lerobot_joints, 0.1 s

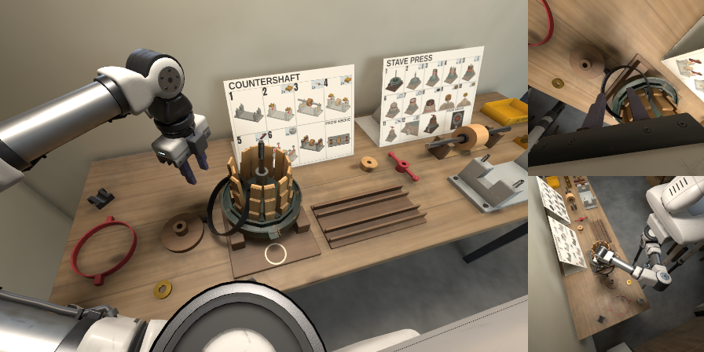R joints -72 108 76 122 64 90 -102, 616 37 1031, -4 -6 -100, 77 -64 1, 38. Torso joints 629. Base. Camera 245 -20 1417, 63 -17 -76, -26 -96 0
{"j1.pos": -72.2, "j2.pos": 108.2, "j3.pos": 76.3, "j4.pos": 121.6, "j5.pos": 63.7, "j6.pos": 90.3, "j7.pos": -102.1, "grip.pos": 34, "t1.pos": 629.3, "forward.pos": 0.0, "left.pos": 0.0, "turn_left.pos": 0.0}

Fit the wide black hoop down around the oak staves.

{"j1.pos": -81.0, "j2.pos": 107.7, "j3.pos": 80.9, "j4.pos": 127.2, "j5.pos": 68.4, "j6.pos": 85.1, "j7.pos": -114.1, "grip.pos": 49, "t1.pos": 629.2, "forward.pos": -0.1, "left.pos": 0.0, "turn_left.pos": 0.0}
